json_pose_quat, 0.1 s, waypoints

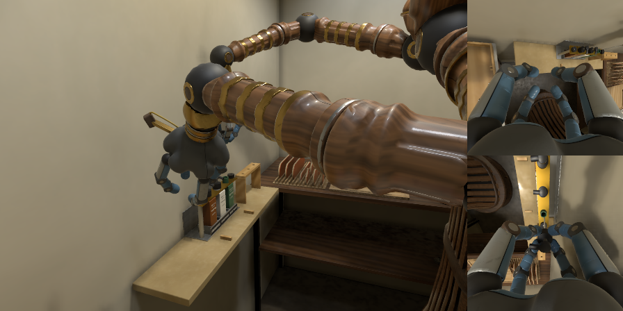R 714 -72 302, 3 -1 -100, 71 -71 3, 26, tips 0 -23 178, 22 -1 178, 0 22 178, -23 0 178. L 583 377 297, 46 -41 -79, 59 -52 61, 43, tips 0 31 179, 31 0 179, 0 -31 179, -31 0 179. Base. Camera 201 961 552, 40 -88 -27, -91 -41 -4
{"right": {"position": [0.714, -0.072, 0.302], "rotation": [0.010, 0.924, 0.383, 0.013], "gripper": 0.026, "thumb": [0.000, -0.023, 0.178], "index": [0.022, -0.001, 0.178], "middle": [0.000, 0.022, 0.178], "ring": [-0.023, 0.000, 0.178]}, "left": {"position": [0.583, 0.377, 0.297], "rotation": [0.297, 0.863, 0.387, 0.131], "gripper": 0.043, "thumb": [0.000, 0.031, 0.179], "index": [0.031, 0.000, 0.179], "middle": [0.000, -0.031, 0.179], "ring": [-0.031, 0.000, 0.179]}, "base": [0.000, 0.000, 0.000]}

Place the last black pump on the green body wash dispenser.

{"right": {"position": [0.713, -0.070, 0.295], "rotation": [0.007, 0.923, 0.383, 0.017], "gripper": 0.011, "thumb": [0.000, -0.015, 0.174], "index": [0.009, 0.000, 0.171], "middle": [-0.001, 0.009, 0.171], "ring": [-0.010, 0.000, 0.171]}, "left": {"position": [0.583, 0.376, 0.297], "rotation": [0.297, 0.863, 0.387, 0.132], "index": [0.032, 0.000, 0.179], "middle": [0.000, -0.032, 0.179]}, "base": [0.000, 0.000, 0.001]}
